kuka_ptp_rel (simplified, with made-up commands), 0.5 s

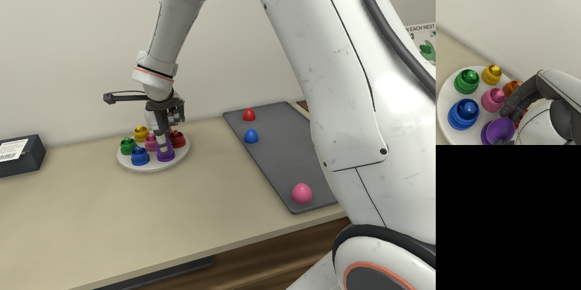R joints 2 32 100 -53 22 60, 742 -55 70, 0 0 -100, 90 -43 0, 41, tips 21 34 177, 33 96 179, 9 96 178, -15 60 80, -31 59 73. Torso joints 494. Base. Camera 42 215 521, 70 -47 -55, -59 -81 -6

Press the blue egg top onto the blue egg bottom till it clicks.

PTP_REL {A1 6.87, A2 -4.19, A3 2.95, A4 14.29, A5 -4.20, A6 -19.24}
GRIP(55.5)
SET_thumb({thumb_x 0.0, thumb_y -5.6, thumb_z -0.1})
SET_index({index_x 0.3, index_y 7.9, index_z 0.0})
SET_middle({middle_x 0.0, middle_y 7.8, middle_z 0.0})
SET_ring({ring_x 0.5, ring_y -3.4, ring_z 11.9})
SET_little({little_x -0.4, little_y -2.2, little_z 9.2})
